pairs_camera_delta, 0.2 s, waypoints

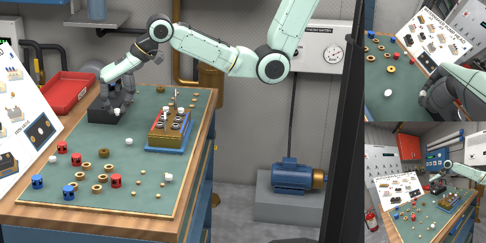R -188 -38 1550, -3 90 43, -99 3 -15, 4, tips 20 39 148, 21 72 150, 8 53 78, -13 50 70. Base. Camera 720, 1 -90 -43

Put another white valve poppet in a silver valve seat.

position x=+50 y=-6 z=-10 rotation rx=+0.0 ry=+0.3 rz=-0.7 grip=-4 thumb thumb_x=+1 thumb_y=+9 thumb_z=-3 index index_x=+1 index_y=-10 index_z=-3 middle middle_x=+0 middle_y=+1 middle_z=-2 ring ring_x=+0 ring_y=+1 ring_z=-2
